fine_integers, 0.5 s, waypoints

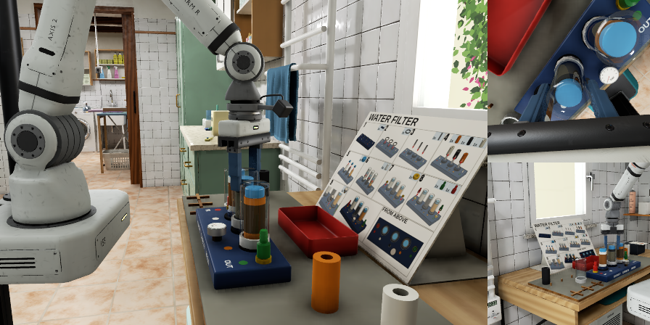R 456 -47 143, 0 0 -100, -61 -79 0, 51. Base. Camera 421 -761 309, 4 98 -18, 100 -4 0
45580,-4720,14256,-29692,10110,-8,5126,0,0,0

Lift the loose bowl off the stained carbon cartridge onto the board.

45503,-4640,14164,-30200,8508,51,6626,-2,0,7
